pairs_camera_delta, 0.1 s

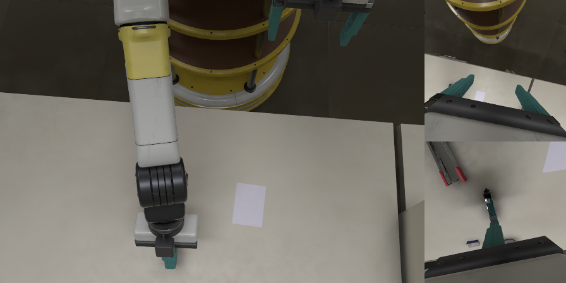R -84 241 838, -2 68 73, 100 4 -1, 0. L 162 -181 700, 0 31 95, 100 8 -2, 110. Camera 915, 0 -31 -95

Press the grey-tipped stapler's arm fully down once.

R: position x=-1 y=+2 z=+5 rotation rx=+0.1 ry=-0.1 rz=+0.0 | L: position x=+0 y=+0 z=+0 rotation rx=-0.1 ry=+0.0 rz=+0.0
